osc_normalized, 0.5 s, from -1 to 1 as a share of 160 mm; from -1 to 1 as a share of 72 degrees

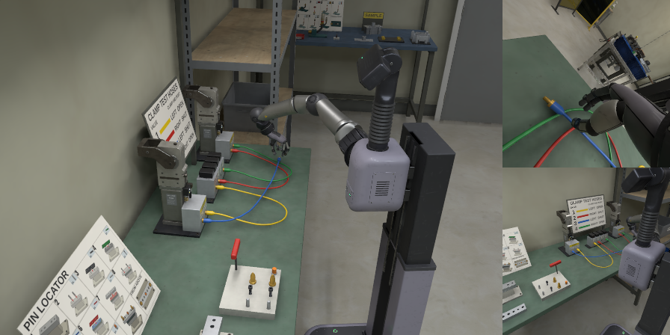R 293 -568 908, 0 0 -100, -97 22 0, 23, tips 12 22 104, 20 57 105, 5 57 105, -8 34 55. Base. Camera 528 1360 1893, -5 -88 -48, -100 5 1

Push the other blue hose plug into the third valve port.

[-0.036, -0.198, -0.191, 0.005, 0.016, 0.044, 0.42, 0.000, 0.000, 0.000, 0.000, 0.000, 0.000, 0.000, 0.000, 0.000, 0.000, 0.000, 0.000, 0.000, 0.000, 0.000]
